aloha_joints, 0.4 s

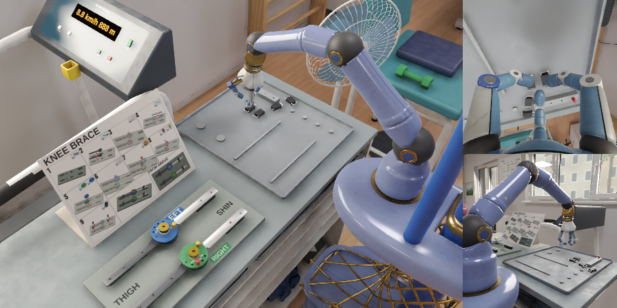R joints -10 42 -13 76 10 54 36, 651 15 97, 15 0 -99, 75 -65 11, 22, tips 0 -20 132, 16 9 132, -17 9 133. Torso joints 538. Base. Camera -128 1030 1138, 44 -53 -72, -76 -65 1
[-0.166, 0.738, -0.224, 1.332, 0.181, 0.942, 0.627, 0.16, 0.000, -0.020, 0.132, 0.016, 0.009, 0.132, -0.017, 0.009, 0.133, 0.538, 0.000, 0.000, 0.000]

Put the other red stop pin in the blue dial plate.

[-0.062, 0.877, -0.282, 1.105, 0.250, 1.006, 0.785, 0.16, 0.000, -0.020, 0.132, 0.017, 0.009, 0.132, -0.017, 0.009, 0.133, 0.538, 0.000, 0.000, 0.000]
